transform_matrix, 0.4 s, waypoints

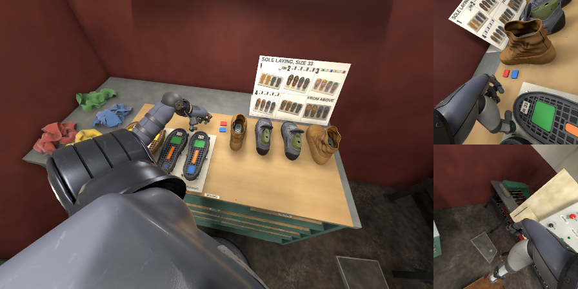R 422 -421 364, 0 0 -100, 91 -42 0, 96, tips 15 -12 123, 21 106 124, 4 106 125, -13 107 122, -28 104 102. L 417 469 82, -2 5 -100, -100 9 2, 26, tips 16 -18 106, 16 -76 108, 6 -44 75, -10 -40 66, -21 -39 59. Base. Head 45 53. Camera 102 52 642, 42 42 -80, 70 -71 0
right matrix: 0.425 0.905 0.002 0.422 0.905 -0.425 -0.002 -0.421 -0.001 0.003 -1.000 0.364; gripper: 0.096; thumb: 0.015 -0.012 0.123; index: 0.021 0.106 0.124; middle: 0.004 0.106 0.125; ring: -0.013 0.107 0.122; little: -0.028 0.104 0.102
left matrix: -0.089 -0.996 -0.016 0.417 -0.995 0.088 0.055 0.469 -0.053 0.021 -0.998 0.082; gripper: 0.026; thumb: 0.016 -0.018 0.106; index: 0.016 -0.076 0.108; middle: 0.006 -0.044 0.075; ring: -0.010 -0.040 0.066; little: -0.021 -0.039 0.059
base: 0.000 0.000 0.000
head: 0.780 0.932

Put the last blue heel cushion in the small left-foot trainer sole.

right matrix: 0.422 0.906 -0.001 0.423 0.906 -0.422 -0.006 -0.421 -0.006 0.002 -1.000 0.364
left matrix: 0.375 -0.926 0.043 0.477 -0.917 -0.377 -0.129 0.444 0.135 0.009 -0.991 0.074; gripper: 0.023; thumb: 0.016 -0.020 0.106; index: 0.016 -0.072 0.108; middle: 0.006 -0.044 0.074; ring: -0.010 -0.040 0.065; little: -0.022 -0.039 0.059
